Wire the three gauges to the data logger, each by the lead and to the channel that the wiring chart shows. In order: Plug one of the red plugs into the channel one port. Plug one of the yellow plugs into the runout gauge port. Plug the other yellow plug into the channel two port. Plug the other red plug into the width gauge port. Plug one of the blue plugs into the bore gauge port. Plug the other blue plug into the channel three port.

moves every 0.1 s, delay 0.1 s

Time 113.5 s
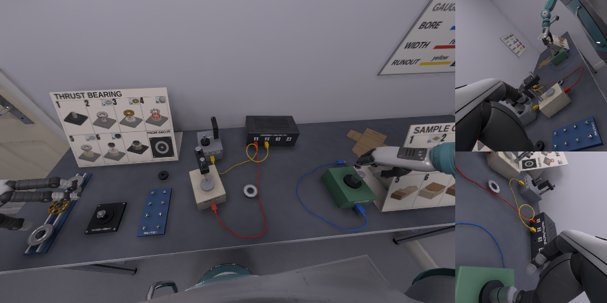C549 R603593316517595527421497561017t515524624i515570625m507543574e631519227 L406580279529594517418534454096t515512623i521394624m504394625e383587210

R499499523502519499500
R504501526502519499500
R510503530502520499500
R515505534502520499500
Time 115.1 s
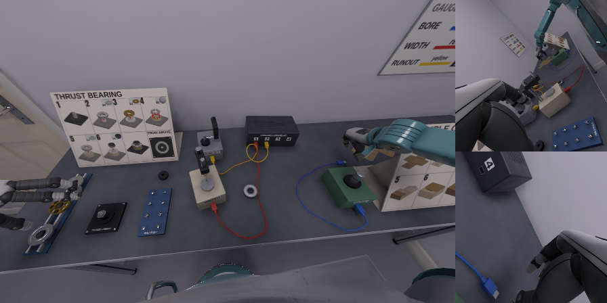C549 R620611351537593509487496599017t515524624i515570625m507543574e632542259 L406580279529594517418534454096t515512623i521394624m504394625e383587210

R500527499
R500535500
R500534500
R501527500
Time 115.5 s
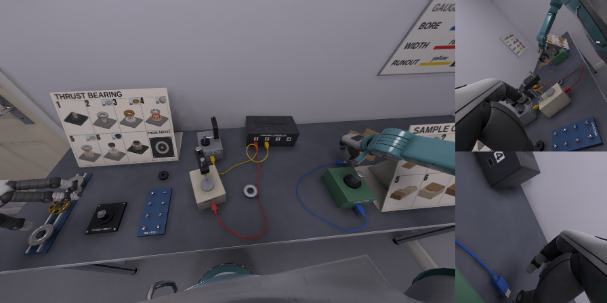C549 R620620350537593509488496599017t515524624i515570625m507543574e631545262 L406581279529594517418534454096t515512623i521394624m504394625e383587209

R501519500
R500514500
R500510500
R500506499
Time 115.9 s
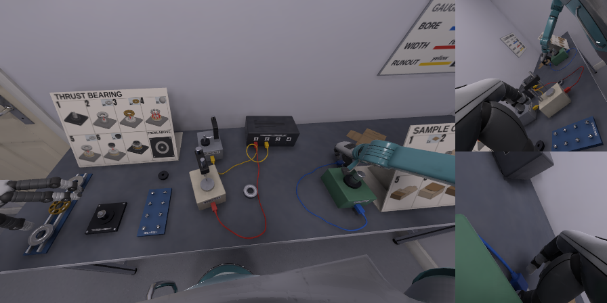C549 R620630350537593509488496599017t515524624i515570625m507543574e630550264 L406580279529594517418534454096t515512623i521394624m504394625e383587209

hold
hold
hold
Rt500504500i500495500
hold
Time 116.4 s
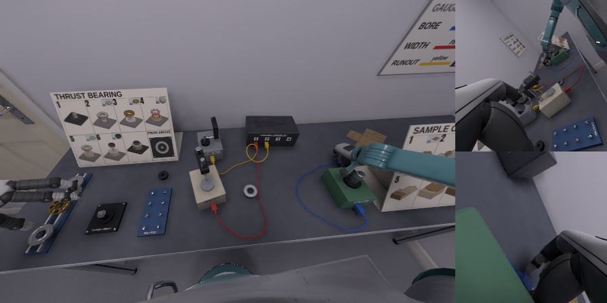C549 R620631350537593509488496599016t515525624i515569625m507543574e630550264 L406581279529594517418534454096t515512623i521394624m504394625e383587209

Rt500504500i500495500
Rt500504500i500495500
Rt500504500i500495500
Rt500504500i500495500
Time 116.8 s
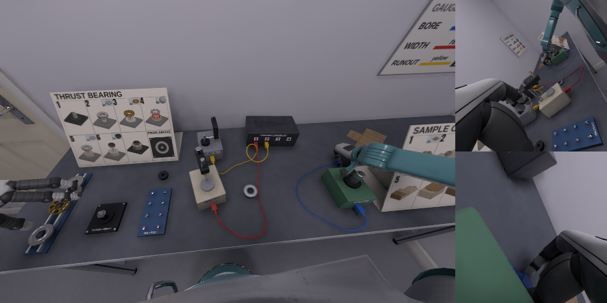C549 R620631350537593509488496599009t515529624i515563626m507543574e630550264 L406581279529594517418534454096t515512623i521394624m504394625e383587209

Rt500504500i501494500
Rt500504500i500496500
Rt501505499i501494498
Rt502516494i503483493m500500498
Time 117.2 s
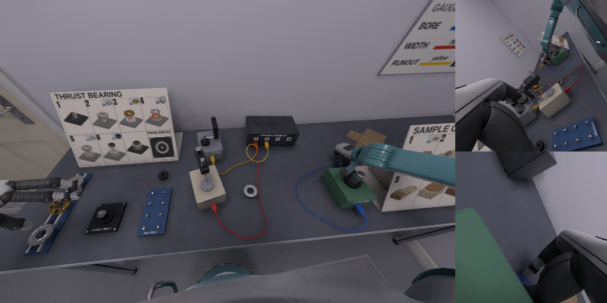C549 R620631350537593509488496599005t515532625i515560626m507543574e630550264 L406581279529594517418534454096t515512623i521394624m504394625e383587209

Rt503526489i505474487m500500497
Rt503528488i505473487
Rt503528488i505473487m500500497
R500499500m500500497
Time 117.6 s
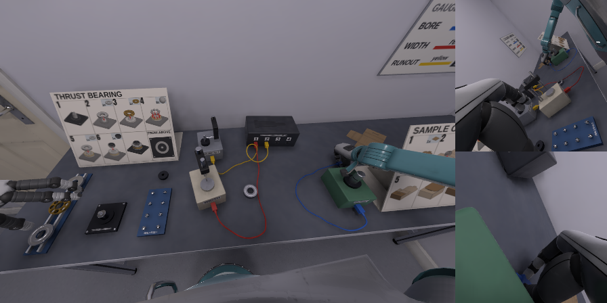C549 R620631350537593509488496599002t515533624i517558625m507544571e630550264 L406580279529594517418534454096t515512623i521394624m504394625e383587209

R500495501m500500497
R500490502i505472486m500500497
R499486503
R498484503m500500497
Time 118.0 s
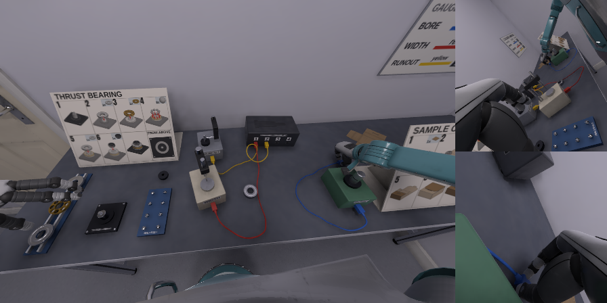C549 R620628351537593509488496599002t515534624i516558625m507544567e630549264 L406580279529594517418534454096t515512623i521394624m504394625e383587209

R496481504
R495479504m500500497
R492479505
R489479507
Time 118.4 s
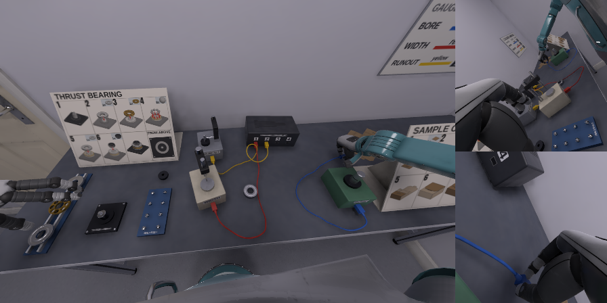C549 R619620352537593509488496599002t515534624i516558625m507544564e631547263 L406581279529594517418534454096t515512623i521394624m504394625e383587209

R483483507500493500500m500501498
R479486506500486500500
R475490506500482501500
R472492506500481501500
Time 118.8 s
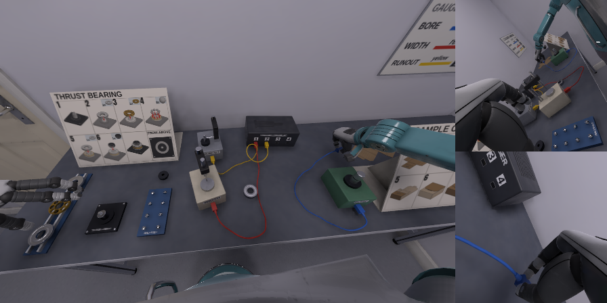C549 R611613355535593513475496597003t515534624i516558625m507545562e631546264 L406581279529594517418534454096t515512623i521394624m504394625e383587209

R472495507500481500500
R474497506500481500500
R476499504500481501500
R478500502500481501500
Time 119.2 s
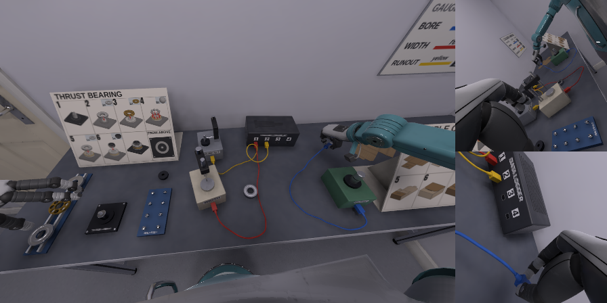C549 R598611358529593523447496584003t515534624i516558625m507545562e630547266 L406581279529594517418534454096t515512623i521394624m504394625e383587209

R479502501500481500500
R479504500500481500500
R479504500500481500500
R479504501500481500500
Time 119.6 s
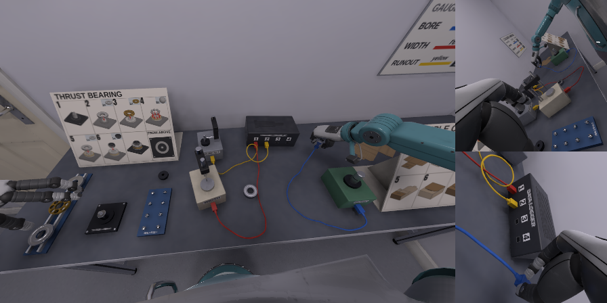C549 R589612359522593530426496567003t515534624i516558625m507545562e629549268 L406581279529594517418534454096t515512623i521394624m504394625e383587209

R479504501500481500500
R480504501500481500500e495504511
R478504501500481500500
R477506502500481500500
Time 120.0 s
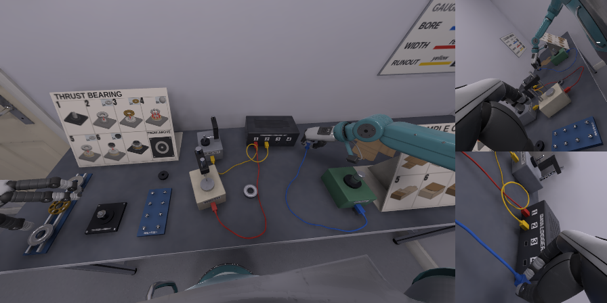C549 R580614359513593535410496544003t515534624i516558625m507545562e627550272 L406580279530594517418534454096t515512623i521394624m504394625e383587209

R475509501500481500500
R474511501500482500500
R472513501500482500500
R472514502500482500500
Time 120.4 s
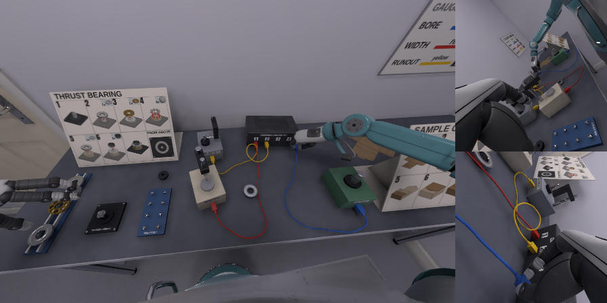C549 R569618360503593537402495519003t515534624i516558625m507545562e622556278 L406580279529594517418534454096t515512623i521394624m504394625e383587210

R473513504501484500500
R476511507501487500500
R480509511500493500500
R485507513
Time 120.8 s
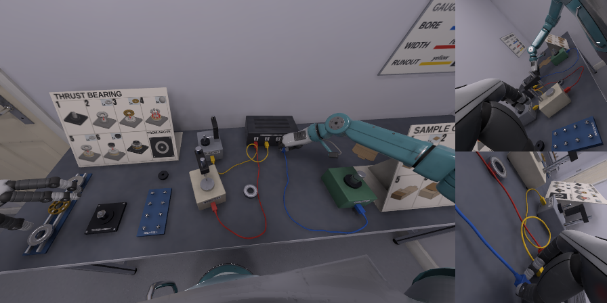C549 R559623362496593538400495501003t515534624i516558625m507545562e617561284 L406580279529594517418534454096t515512623i521394624m504394625e383587210

R492505509
R497502504
hold
hold
hold
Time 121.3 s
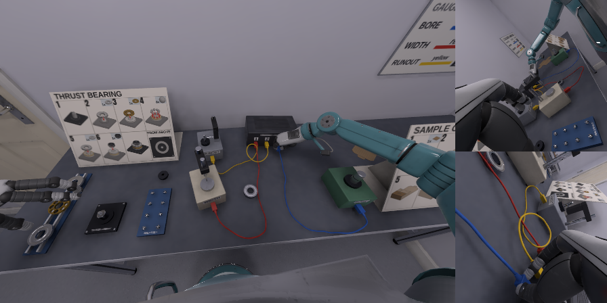C549 R556624365496593537400495501003t515534624i516558625m507545562e612564288 L406580279529594517418534454096t515512623i521394624m504394625e383587209

R501500501500501500500
R502500503500502501500
R501499504500503501500
R500499503500503501500
R500499502
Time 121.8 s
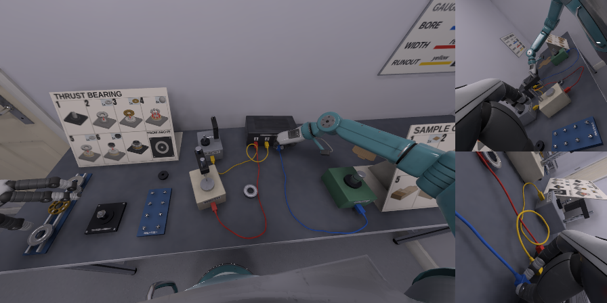C549 R556624366496593537400494504003t515534624i516558625m507545562e612564288 L406580279529594517418534454096t515512623i521394624m504394625e383587209

hold
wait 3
R500501501
R500501503
R500500504
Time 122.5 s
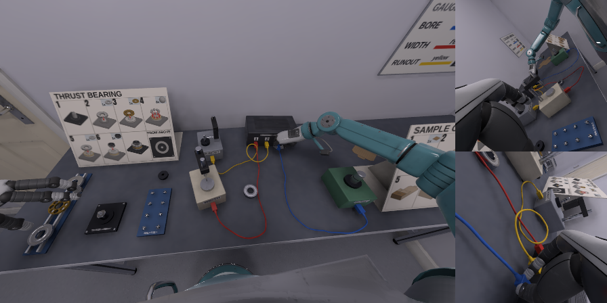C549 R556624367496593538400494505003t515534624i516558625m507545562e612564288 L406580279529594517418534454096t515512623i521394624m504394625e383587210

R499499504
R500499504
R500500505501499500500
R501500507501498500500
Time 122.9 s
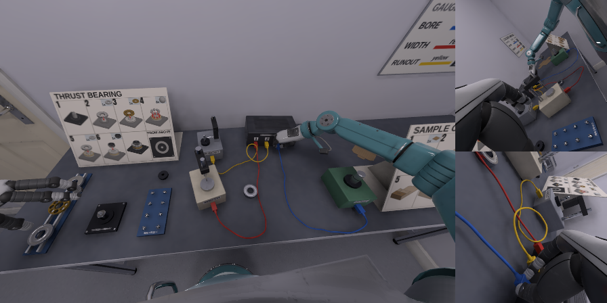C549 R556624368496593537400494504003t516534624i516558625m507545562e611564289 L406580279529594517418534454096t515512623i521394624m504394625e383587210

R501500507500498500500
R501500507500498500500
R502500508501498500500
R503501509501498500500
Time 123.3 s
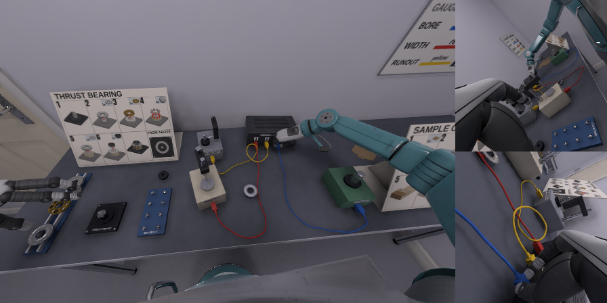C549 R556624370495593537400494501003t517534624i516558625m507545562e609565291 L406580279529594517418534454096t515512623i521394624m504394625e383587210

hold
R502500508
hold
hold
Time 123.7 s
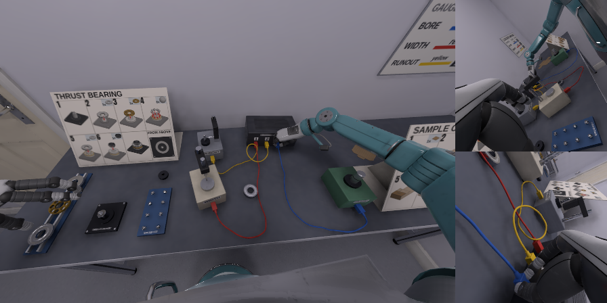C549 R557624371494593537400494499003t518534624i516558625m507545562e608565292 L406580279529594517418534454096t515512623i521394624m504394625e383587210

hold
R502501503
R502501501e503496499
R502501499
R502500498
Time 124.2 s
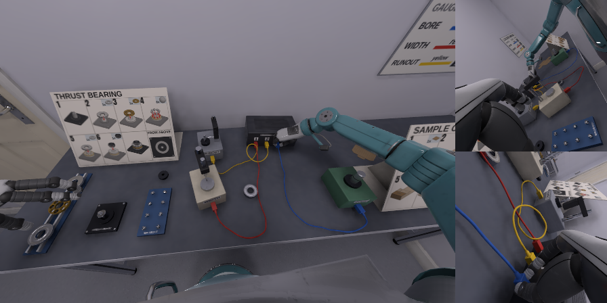C549 R557624371494593537400494499003t517534624i516558625m507545562e609565292 L406580279530594517418534454096t515512623i521394624m504394625e383587210

hold
hold
Rt501521492i504478491
Rt500507498i501492498
Rt500499500i500501500
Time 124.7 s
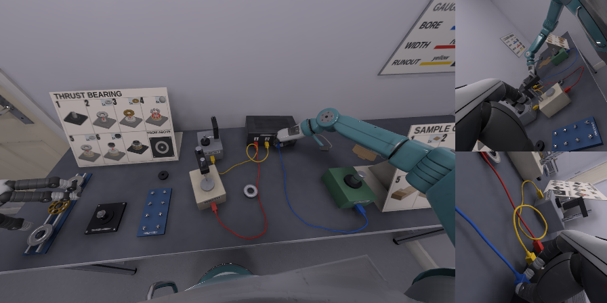C549 R557624370494592538400494500003t516534624i516558625m507545562e609564291 L406580279530594517418534454096t515512623i521394624m504394625e383587209

Rt500498500
Rt500498500i500501499
Rt500498500i500501499
Rt500495500i499505499m500500502
